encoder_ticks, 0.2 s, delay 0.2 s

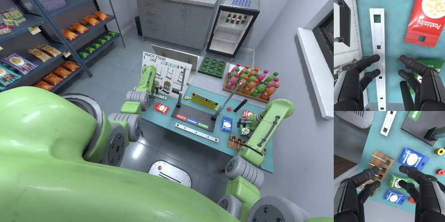R joints 14 -3 56 62 65 -153 25, 508 -302 157, 0 0 -100, 90 44 0, 42, tips 19 -29 146, 18 29 147, -18 28 146, -18 -29 146. L joints 19 37 20 26 31 -101 13, 614 383 39, 0 0 -100, -100 -2 0, 41, tips 19 28 146, 18 -28 147, -18 -28 146, -18 29 146. Torso joints 718. Base. Camera 97 28 799, 47 21 -86, 40 -92 0
2207,2010,2687,2756,2789,302,2330,42,19,-29,146,18,29,147,-18,28,146,-18,-29,146,2267,2473,2278,2347,2404,900,2195,41,19,28,146,18,-28,147,-18,-28,146,-18,29,146,718,0,0,2048

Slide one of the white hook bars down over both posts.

2207,2010,2687,2756,2789,302,2329,41,19,-28,147,18,29,147,-18,29,147,-18,-29,146,2273,2529,2226,2318,2389,934,2174,39,19,28,146,18,-27,146,-18,-27,147,-18,28,146,718,0,0,2048
